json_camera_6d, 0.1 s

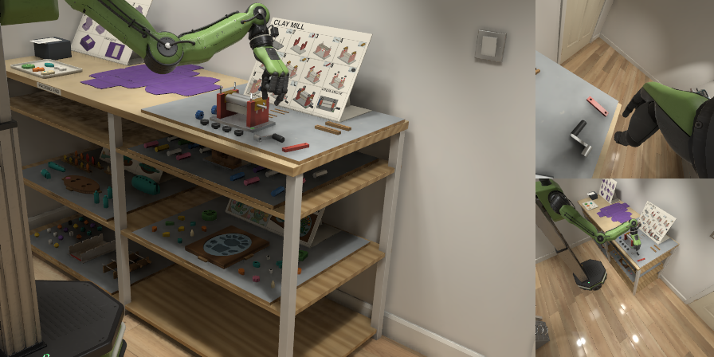R 10 -224 1852, -18 91 38, 66 40 -64, 19, tips 15 23 124, 15 70 125, 6 43 74, -10 41 66. Base. Camera 652, 3 -92 -38
{"arm": {"position": [0.010, -0.224, 1.852], "rotation": [0.733, -0.133, 0.667, 0.655, 0.401, -0.640], "gripper": 0.019, "thumb": [0.015, 0.023, 0.124], "index": [0.015, 0.070, 0.125], "middle": [0.006, 0.043, 0.074], "ring": [-0.010, 0.041, 0.066]}, "base": [0.000, 0.000, 0.000]}

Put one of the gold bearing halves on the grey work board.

{"arm": {"position": [0.009, -0.224, 1.853], "rotation": [0.727, -0.136, 0.673, 0.662, 0.399, -0.635], "gripper": 0.019, "thumb": [0.015, 0.023, 0.124], "index": [0.015, 0.070, 0.125], "middle": [0.006, 0.043, 0.074], "ring": [-0.010, 0.041, 0.066]}, "base": [-0.009, 0.000, 0.100]}
